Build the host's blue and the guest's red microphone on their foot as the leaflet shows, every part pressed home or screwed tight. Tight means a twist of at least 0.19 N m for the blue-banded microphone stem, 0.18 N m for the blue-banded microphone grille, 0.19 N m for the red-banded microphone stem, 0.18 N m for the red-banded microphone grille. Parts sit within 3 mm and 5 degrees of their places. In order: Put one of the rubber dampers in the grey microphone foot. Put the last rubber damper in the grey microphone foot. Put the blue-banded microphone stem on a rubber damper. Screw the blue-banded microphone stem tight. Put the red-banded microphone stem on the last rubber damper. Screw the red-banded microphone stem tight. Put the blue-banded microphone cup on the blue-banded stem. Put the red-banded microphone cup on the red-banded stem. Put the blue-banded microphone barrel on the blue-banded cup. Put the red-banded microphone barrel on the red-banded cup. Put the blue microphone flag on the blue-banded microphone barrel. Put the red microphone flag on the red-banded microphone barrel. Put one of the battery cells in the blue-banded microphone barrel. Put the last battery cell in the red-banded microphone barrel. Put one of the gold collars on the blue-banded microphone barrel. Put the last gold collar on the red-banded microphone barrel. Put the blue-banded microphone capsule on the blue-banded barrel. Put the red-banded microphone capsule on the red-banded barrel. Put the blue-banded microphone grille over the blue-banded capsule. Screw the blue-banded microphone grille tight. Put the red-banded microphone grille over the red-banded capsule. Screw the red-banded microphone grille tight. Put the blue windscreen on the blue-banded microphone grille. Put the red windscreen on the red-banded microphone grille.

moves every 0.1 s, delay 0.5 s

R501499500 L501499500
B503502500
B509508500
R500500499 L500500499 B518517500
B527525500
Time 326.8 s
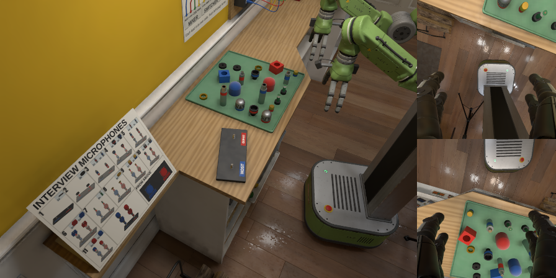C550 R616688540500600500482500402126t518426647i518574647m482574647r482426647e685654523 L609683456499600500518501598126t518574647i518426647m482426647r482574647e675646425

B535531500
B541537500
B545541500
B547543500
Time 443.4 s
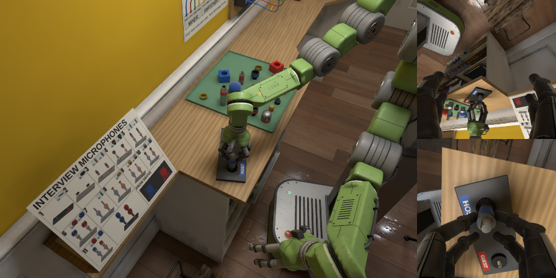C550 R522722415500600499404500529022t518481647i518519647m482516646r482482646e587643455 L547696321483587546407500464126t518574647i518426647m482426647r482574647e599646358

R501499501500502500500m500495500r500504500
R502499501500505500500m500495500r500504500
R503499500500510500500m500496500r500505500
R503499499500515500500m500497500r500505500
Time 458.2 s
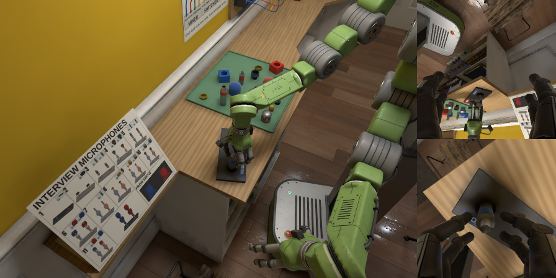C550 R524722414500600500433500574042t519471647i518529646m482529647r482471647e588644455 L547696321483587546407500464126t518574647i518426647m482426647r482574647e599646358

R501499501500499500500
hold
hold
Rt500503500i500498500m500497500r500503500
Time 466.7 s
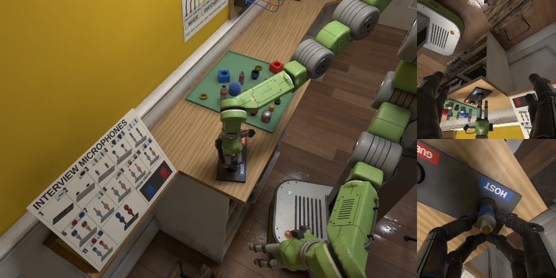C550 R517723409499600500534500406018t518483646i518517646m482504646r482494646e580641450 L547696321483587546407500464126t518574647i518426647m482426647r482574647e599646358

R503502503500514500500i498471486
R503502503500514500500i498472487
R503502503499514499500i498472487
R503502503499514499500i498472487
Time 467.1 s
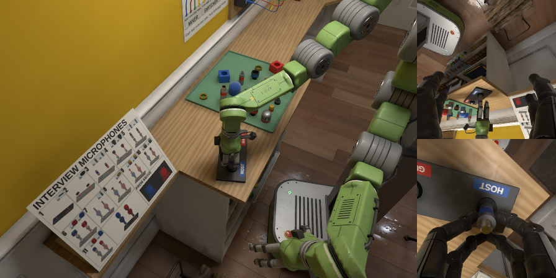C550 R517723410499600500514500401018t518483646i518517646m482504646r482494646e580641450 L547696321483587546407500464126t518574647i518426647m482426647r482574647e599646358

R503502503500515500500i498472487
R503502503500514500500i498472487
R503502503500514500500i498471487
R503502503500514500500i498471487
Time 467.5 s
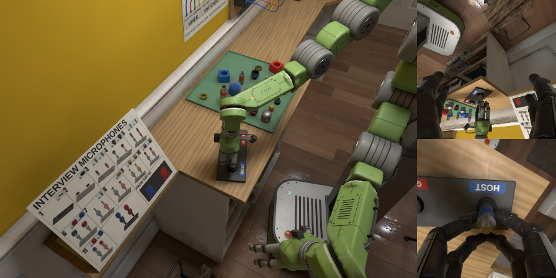C550 R517723411500600500493500400018t518483646i518517646m482504646r482494646e581642451 L547696321483587546407500464126t518574647i518426647m482426647r482574647e599646358

R503502503500514500500i498471487
R503502503500514500500i498472487
R504502503500515500500i498472487
R504501503500515500500i498472487
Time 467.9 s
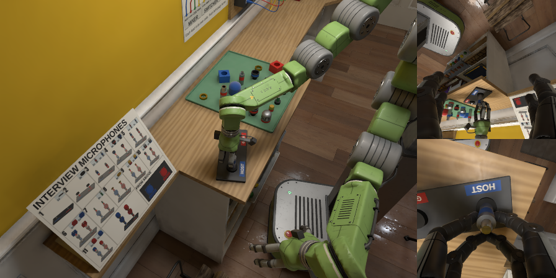C550 R517723412500600500473500404018t518483646i518517646m482504646r482494646e581642451 L547696321483587546407500464126t518574647i518426647m482426647r482574647e599646358

R503502503500514500500i497472487
R503502502500510500500i497471486
R503502502500507500500i497472487
R501499501500500500500i497472487
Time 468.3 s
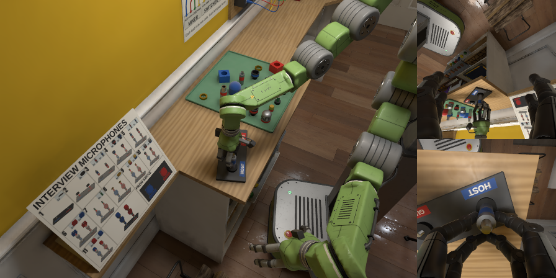C550 R517723413500600500453500412018t518483646i518517646m482504646r482494646e582643452 L547696321483587546407500464126t518574647i518426647m482426647r482574647e599646358

Ri497472487
Ri497471486
Ri497471486
Ri497471486
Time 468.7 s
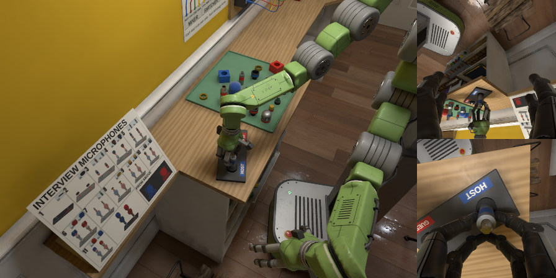C550 R517723413500600500440500420018t518483646i518517646m482504646r482494646e582644453 L547696321483587546407500464126t518574647i518426647m482426647r482574647e599646358

Ri497471486
R501500501500501500500t501524488i497466482m500469479r500531479
R502501501500503500500t501525487i497465481m500468478r500533478
R502502501500504500500i497465481m500468477
R502502501500504500500i497465481
R502501501500504500500i497465481
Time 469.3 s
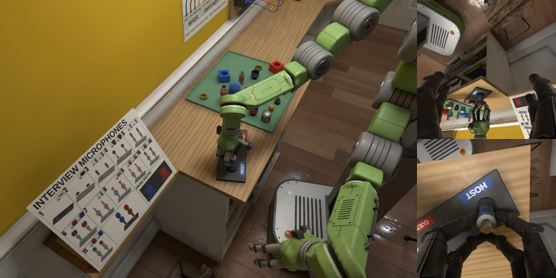C550 R517723413500600500442500418018t518483646i518517646m482504646r482494646e582644453 L547696321483587546407500464126t518574647i518426647m482426647r482574647e599646358

R502501501500504500500i496465481
R502502501500504500500i496465481
R502501501500503501500i496465481
R501499501500500500500i496465481
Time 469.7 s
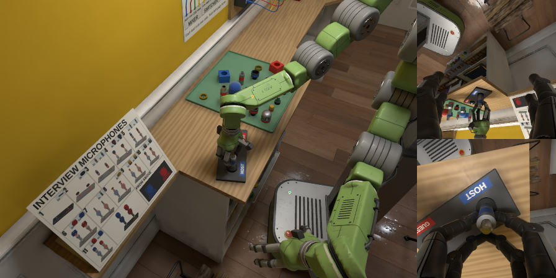C550 R517723413500600500439500421018t518484646i518517646m482504645r482495645e582644453 L547696321483587546407500464126t518574647i518426647m482426647r482574647e599646358

Ri496465481
Ri496465481
Ri496465481
Ri496465481
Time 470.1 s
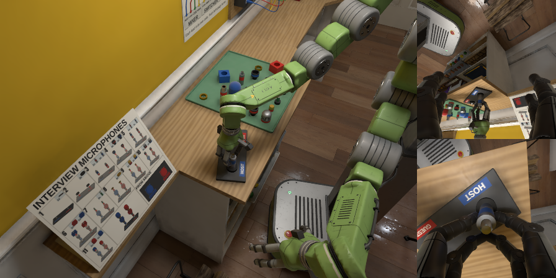C550 R517723413500600499436500423018t518483646i518517646m482504645r482495645e582644453 L547696321483587546407500464126t518574647i518426647m482426647r482574647e599646358

Ri496465481
R501500501500502500500i496465481
R501501501500503500500i496465481
R502501501500504500500i496465481
R502501501500504500500i496465481
R501501501500504500500i495465481
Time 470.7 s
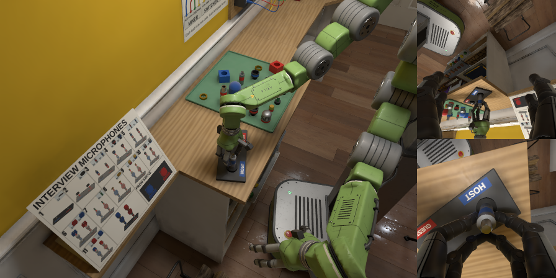C550 R517723413501600500437500422018t518483646i518517646m482504645r482495645e582644453 L547696321483587546407500464126t518574647i518426647m482426647r482574647e599646358

R502501501500505500500i495465481
R502501501500505501500i495465481
R501501501500504501500i495465481
R501501501500504500500i495465481
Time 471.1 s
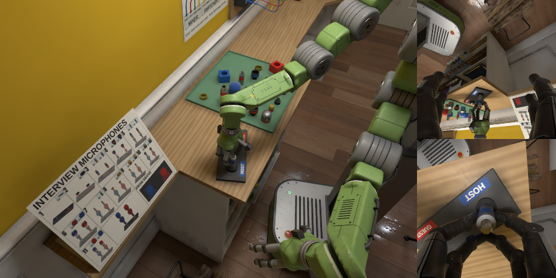C550 R517723413501600499434500424018t518483646i518517646m482504645r482495645e582644453 L547696321483587546407500464126t518574647i518426647m482426647r482574647e599646358

Ri495465481
Ri495465481
Ri495465481
Ri495465481
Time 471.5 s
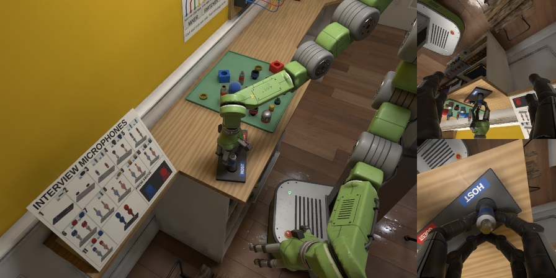C550 R518723414500600499431500428018t518483646i518517646m482504645r482495645e582645453 L547696321483587546407500464126t518574647i518426647m482426647r482574647e599646358

Ri495465481
Ri494465481
Ri494465481
Ri494465481
Ri494465481
Ri494465481
Ri494465481
Ri494465481
Ri494465481
R502501501500502500500i494465481
R502501501500503500500i494465481
R502501501500504500500i493465481
Ri493465481
Ri493465481
R501502501t502525488i493465481
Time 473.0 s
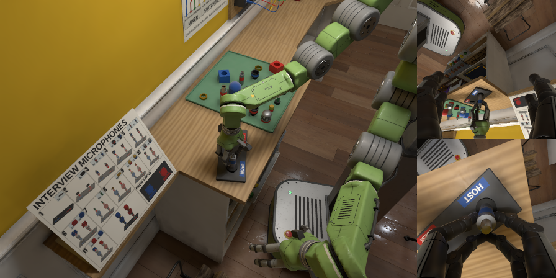C550 R518723414501600499429500429018t518483646i518517646m482504645r482495645e582644453 L547696321483587546407500464126t518574647i518426647m482426647r482574647e599646358

Ri493465481
Ri493465481
Ri493465481
Ri493465481
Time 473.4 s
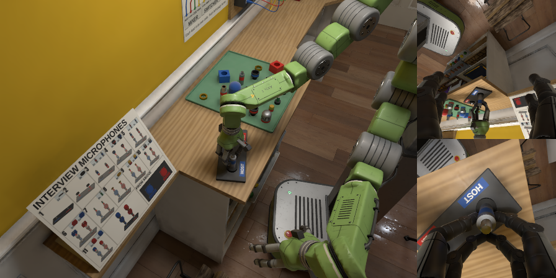C550 R518723414501600499428500431018t517483646i518517646m482504645r482495645e582645453 L547696321483587546407500464126t518574647i518426647m482426647r482574647e599646358

Ri493465481
R501499501500500500500i493465481
Ri492465481
Ri492465480
Ri492465480
Ri492465480
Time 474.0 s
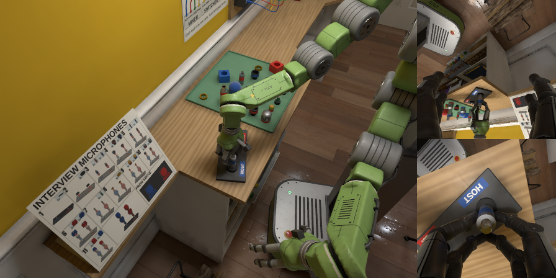C550 R518723414501600499428500431018t518483646i518517646m482504645r482495645e582644453 L547696321483587546407500464126t518574647i518426647m482426647r482574647e599646358

R501499501500500500500i492465480
Ri492465481
Ri492465480
Ri492465480
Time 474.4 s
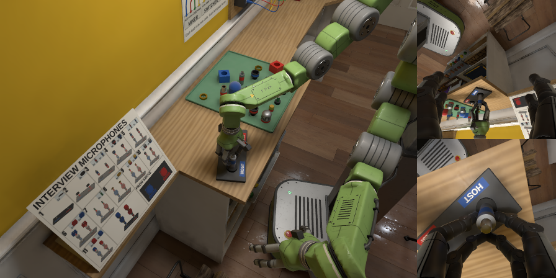C550 R518723414501600499428500430018t518483646i518517646m482504645r482495645e582644453 L547696321483587546407500464126t518574647i518426647m482426647r482574647e599646358

Rt501516493i497477490m500479488r500521488
Rt500503499i499496499m500496498r500504498
Rt500499500i500501500m500501500r500499500
Rt500499500i500501500m500501500r500499500
Rt500498500i500501500m500501500r500499500
Rt500498500i500502500m500502500r500498500
Rt500492500i500507500m500510500r500490500
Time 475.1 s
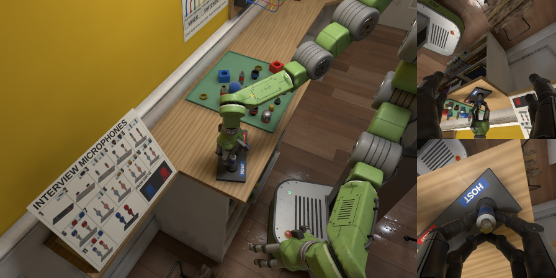C550 R518723414501600499429500430018t518483646i518518646m482504646r482494645e582644453 L547696321483587546407500464126t518574647i518426647m482426647r482574647e599646358

Rt500492500i500509500m500517500r500484500
R502499501t500495500i500506500m500516500
Rt501500500i500501500
Rt500502500i500498500
Rt500502500
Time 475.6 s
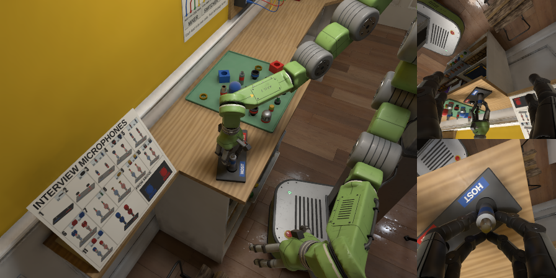C550 R517723414501600499428500430025t518479646i518521646m482507646r482491646e582644453 L547696321483587546407500464126t518574647i518426647m482426647r482574647e599646358

hold
hold
R502498501
R502496500500501501500
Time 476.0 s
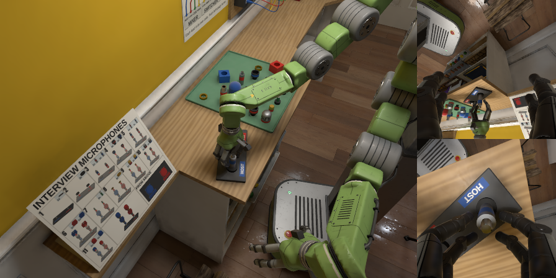C550 R518723414501600499428500430038t519474646i518527647m482524646r482476646e582644453 L547696321483587546407500464126t518574647i518426647m482426647r482574647e599646358

R501493500500499501500
R500490500500495501500
R500487500500492500500
R501486499500490500500
R500483499500488500500
R500480499500486500500
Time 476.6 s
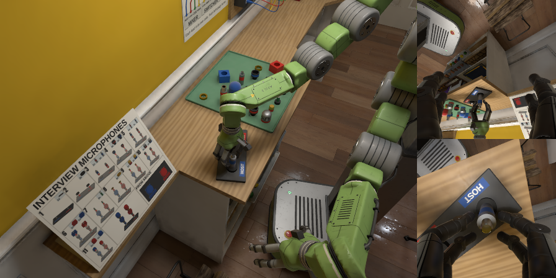C550 R518722414501600499428500431034t518475646i518525646m482525646r482476646e583645453 L547696321483587546407500464126t518574647i518426647m482426647r482574647e599646358

R501478502500484500500
R502479505500483500500
R502485513501482500500
R503491520501481500500
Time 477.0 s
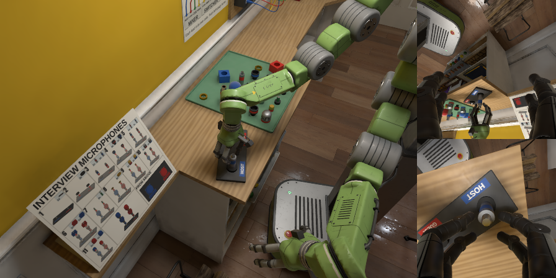C550 R517717413500600499437500422034t518475646i518525646m482525646r482476646e583645453 L547696321483587546407500464126t518574647i518426647m482426647r482574647e599646358

R504496523500480500500
R504498523500480500500
R505500523500481500500
R505500523501481500500
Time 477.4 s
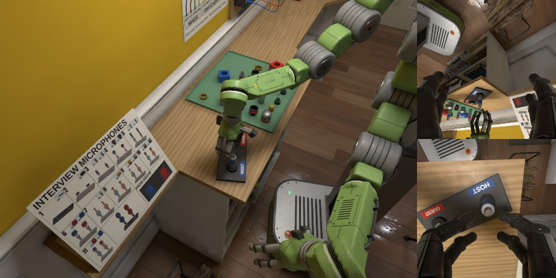C550 R517708414500600499458499409034t518475646i518525646m482525646r482476646e585645455 L547696321483587546407500464126t518574647i518426647m482426647r482574647e599646358

R506500523501480500500
R506499523500480500500
R506499524500481499500
R506499524501481500500
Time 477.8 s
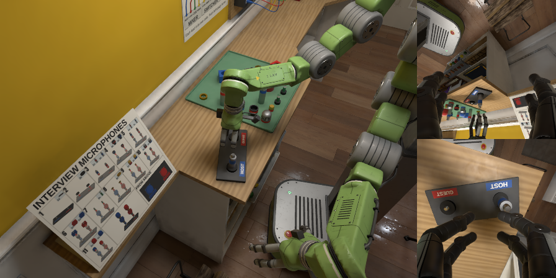C550 R519706424500600499487499401034t518475646i518525646m482525646r482476646e588649461 L547696321483587546407500464126t518574647i518426647m482426647r482574647e599646358

R506500523501480500500
R506500522500480500500
R505499523500481500500
R506500523501481500500
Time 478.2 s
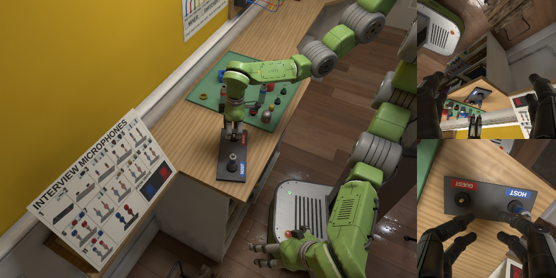C550 R521706434500600499516499401034t518475646i518525646m482525646r482476646e592651466 L547696321483587546407500464126t518574647i518426647m482426647r482574647e599646358

R507500523501481500500
R507499523500480500500
R507499524500480500500
R507500524500480500500
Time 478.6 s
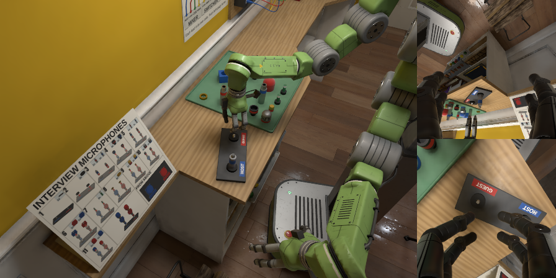C550 R523706444500600499544499410034t518475646i518525646m482525646r482476646e595653470 L547696321483587546407500464126t518574647i518426647m482426647r482574647e599646358

R507500524501481500500
R508500524501481500500
R508499524500481500500
R508499524500480500500
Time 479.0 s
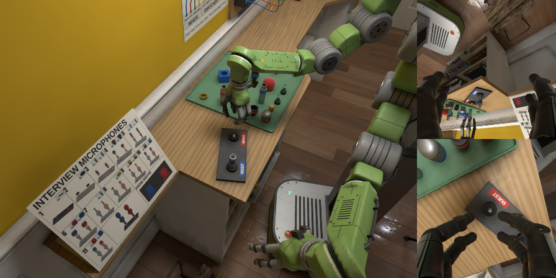C550 R525706454500600500568500427034t518475646i518525646m482525646r482476646e600654475 L547696321483587546407500464126t518574647i518426647m482426647r482574647e599646358

R508499524501480500500
R508499525501481500500
R508500525500481500500
R508500525500480500500
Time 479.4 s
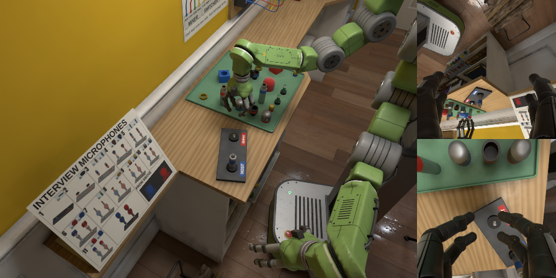C550 R528707464500600500586500450034t518475646i518525646m482525646r482476646e604655478 L547696321483587546407500464126t518574647i518426647m482426647r482574647e599646358

R508499526501480500500
R508500526501481500500
R508500526500481500500
R508499525500480500500
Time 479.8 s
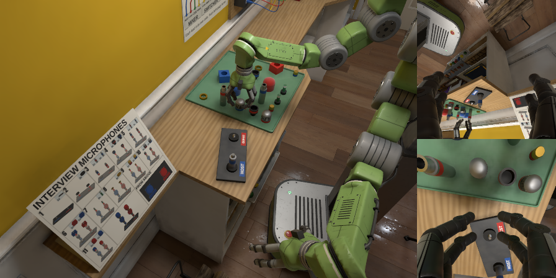C550 R531706475500600500597500477034t518475646i518525646m482525646r482476646e607655482 L547696321483587546407500464126t518574647i518426647m482426647r482574647e599646358

R508500526501480500500
R508500527501481500500
R509500527501481500500
R508500527500480500500
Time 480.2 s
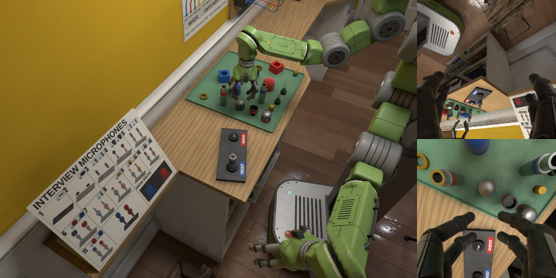C550 R534706485500600500600500506034t518475646i518525646m482525646r482476646e611654484 L547696321483587546407500464126t518574647i518426647m482426647r482574647e599646358

R508500527500480500500
R508499527501481500500
R508500528501481500500
R507500528501480500500
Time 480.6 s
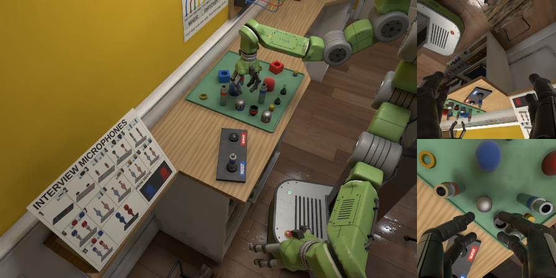C550 R537706497499600500594500535034t518475646i518525646m482525646r482476646e613653487 L547696321483587546407500464126t518574647i518426647m482426647r482574647e599646358

R507499528500480500500
R507499528500481500500
R507499529501481500500
R507500529501480500500
